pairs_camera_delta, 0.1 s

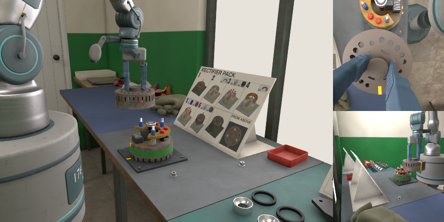R -141 -88 994, -4 96 27, -99 0 -17, 43. Camera 399, 0 -96 -27

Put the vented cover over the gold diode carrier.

position x=+11 y=+2 z=-26 rotation rx=-0.6 ry=-8.8 rz=-2.5 grip=-10
